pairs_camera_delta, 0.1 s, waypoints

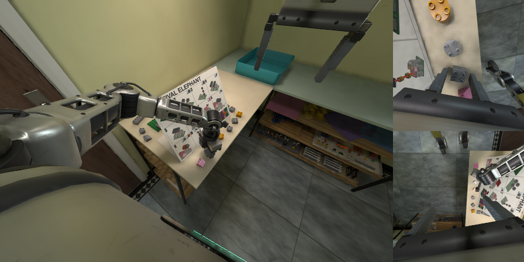R 194 -131 277, 0 64 77, -91 -32 27, 110. L 57 97 629, 0 64 77, 44 69 -58, 50. Base. Head 25 50. Camera 1347, 0 -64 -77

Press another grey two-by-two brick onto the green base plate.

L: position x=+0 y=+2 z=+4 rotation rx=+0.1 ry=+0.1 rz=-0.1 | base forward=+0 left=+0 turn_left=+0.0 | head pan=-0.2 tilt=-0.5
